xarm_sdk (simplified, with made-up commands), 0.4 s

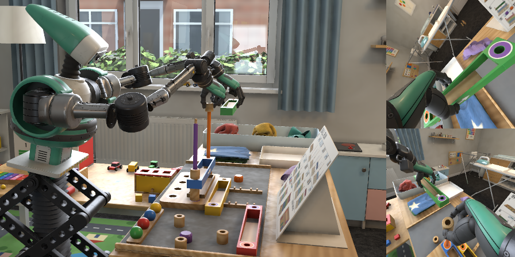R 537 184 311, -26 47 -84, 87 50 2, 15, tips 15 25 124, 15 65 125, 6 45 63, -10 43 56, -22 42 51. L 598 445 283, -2 24 -97, -100 3 2, 45, tips 16 -18 124, 24 -78 125, 7 -78 125, -10 -43 56, -22 -42 51. Base. Camera 731 -1541 549, -14 97 -19, 99 15 1
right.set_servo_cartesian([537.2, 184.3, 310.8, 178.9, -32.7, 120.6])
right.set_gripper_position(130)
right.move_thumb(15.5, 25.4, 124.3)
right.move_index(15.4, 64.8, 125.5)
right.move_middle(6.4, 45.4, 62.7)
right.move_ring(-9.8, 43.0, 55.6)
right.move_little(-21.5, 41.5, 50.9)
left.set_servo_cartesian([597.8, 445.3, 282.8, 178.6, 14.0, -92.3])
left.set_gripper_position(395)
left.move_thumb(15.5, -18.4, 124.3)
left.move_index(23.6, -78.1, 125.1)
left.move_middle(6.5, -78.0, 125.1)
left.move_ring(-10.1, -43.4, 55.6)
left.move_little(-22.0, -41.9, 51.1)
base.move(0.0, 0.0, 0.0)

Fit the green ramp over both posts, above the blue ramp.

right.set_servo_cartesian([537.0, 183.7, 300.0, 179.0, -32.7, 120.6])
right.set_gripper_position(4)
right.move_thumb(16.3, 36.6, 121.8)
right.move_index(16.3, 53.7, 122.6)
right.move_ring(-9.9, 43.2, 55.2)
right.move_little(-21.1, 41.3, 51.6)
left.set_servo_cartesian([597.6, 445.1, 283.4, 178.6, 14.0, -92.3])
left.set_gripper_position(267)
left.move_thumb(16.3, -40.1, 119.3)
left.move_index(22.6, -66.7, 123.3)
left.move_middle(6.2, -66.6, 122.3)
left.move_ring(-10.2, -43.7, 55.3)
left.move_little(-21.6, -41.9, 51.3)
base.move(0.1, 0.0, 0.0)
